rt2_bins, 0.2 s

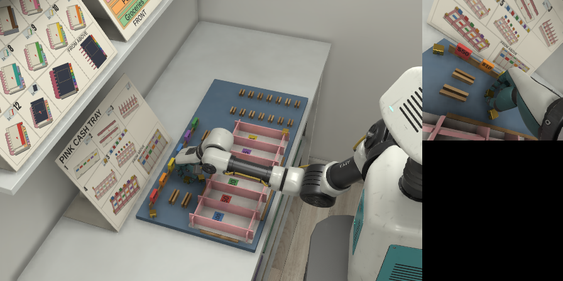R 544 -402 37, 3 -1 -100, 97 -23 3, 6, tips 15 32 125, 15 62 126, 7 44 68, -10 40 61, -21 40 55. Base. Camera 193 626 1261, 18 -69 -70, -97 -23 -2

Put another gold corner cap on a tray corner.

0 128 128 129 128 128 128 255 128 128 128 128 128 128 128 128 126 128 128 127 128 128 127 128 128 128
